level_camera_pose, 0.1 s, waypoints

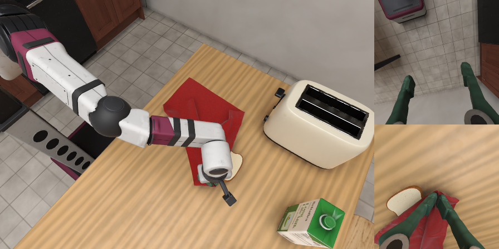R 74 685 146, 5 100 -2, -99 5 -16, 2. L -439 635 1056, 0 100 0, -82 0 58, 100. Camera 730, -1 89 45, 100 1 0
R518671286505600498401505484002 L390659514500600500418500558100

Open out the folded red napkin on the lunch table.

R519672286506600498401505484000
